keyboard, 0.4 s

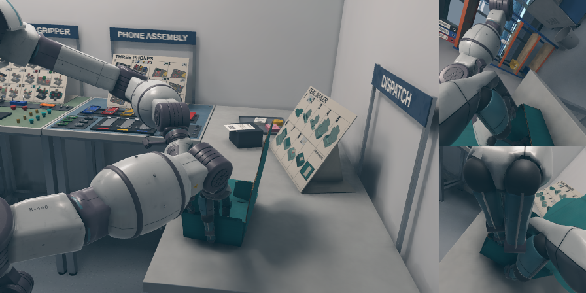R 11 569 900, 5 100 -2, 27 0 96, 47, tips 21 25 154, 30 91 155, 6 92 155. L -51 506 898, 45 87 -19, 12 16 98, 0, tips 30 -54 100, 26 -59 153, 8 -54 93. Base. Camera 1447, 1 36 93, 100 -4 0

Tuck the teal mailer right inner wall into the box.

R> x4 L> f8 index -1 -2 1
